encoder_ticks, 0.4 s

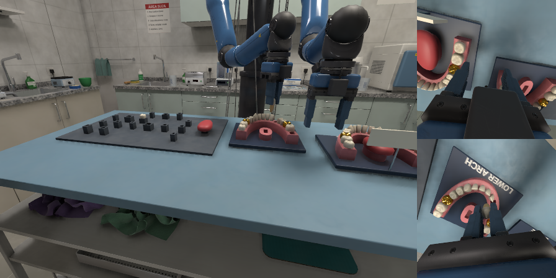R joints -38 21 91 0 -112 -5, 453 75 1019, 0 -1 -100, -68 73 -1, 17. L joints -2 29 73 0 -102 3, 608 196 995, 0 0 -100, 1 -100 0, 66. Torso joints 822. Base. Camera 1149 15 1151, -90 -21 -38, -23 97 0
1617,2284,3082,2043,777,1986,17,2020,2382,2878,2047,884,2079,66,822,0,0,2048

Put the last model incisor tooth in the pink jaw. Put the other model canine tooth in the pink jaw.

1619,2281,3088,2044,776,1983,0,2017,2382,2880,2045,883,2082,65,822,1,20,2048
